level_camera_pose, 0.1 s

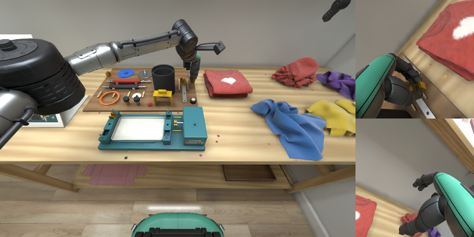R 327 21 370, 9 86 50, 15 -50 85, 86, tips 15 -4 125, 24 97 126, 6 97 126, -10 40 66, -21 39 59. L 71 295 497, 1 100 5, -33 5 -94, 11, tips 15 -33 124, 23 -58 126, 6 -59 125, -10 -42 57, -22 -42 52. Base. Head 0 34. Camera 373, 0 76 65, 100 0 0
R582505342509586550515450585086t500500500i500500500m500500500r500500500l500500500 L518574374501600505467505406011t500500500i500500500m500500500r500500500l500500500 B500500500 E500500

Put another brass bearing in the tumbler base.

Rl501500499 L515571372502600504464505407000t501489497i499507498m500503498r499499499
